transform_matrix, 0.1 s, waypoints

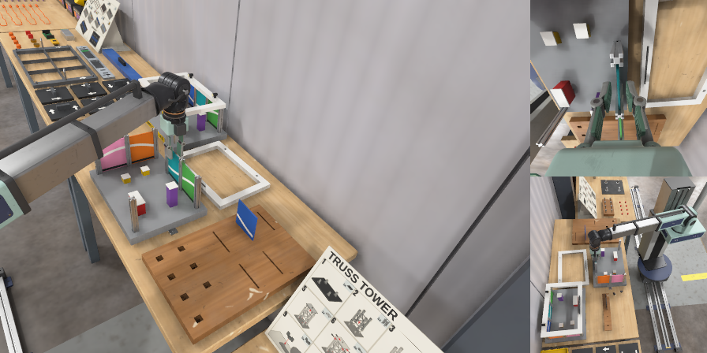R 183 -781 122, 0 0 -100, -20 -98 0, 24. Base. Camera -575 -185 805, 44 -66 -61, -75 -64 15
matrix: 0.980 -0.198 -0.001 0.183 -0.198 -0.980 -0.004 -0.781 0.000 0.004 -1.000 0.122; gripper: 0.024
base: 0.000 0.000 0.000

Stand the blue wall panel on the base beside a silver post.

matrix: 0.980 -0.198 -0.001 0.119 -0.198 -0.980 -0.002 -0.783 -0.001 0.002 -1.000 0.162
